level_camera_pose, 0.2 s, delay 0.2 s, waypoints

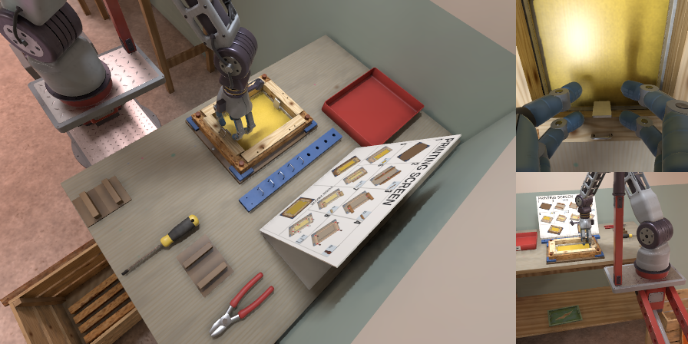R -9 621 443, 0 100 0, 65 0 -76, 40, tips 18 -28 146, 18 28 146, -18 27 146, -18 -29 146. Base. Camera 1505, 9 90 43, 100 -10 0
R498655361500600500565500424040t500500500i500500500m500500500r500500500 B500500500

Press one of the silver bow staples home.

R497656361501600501565500424041m500502502r500501501
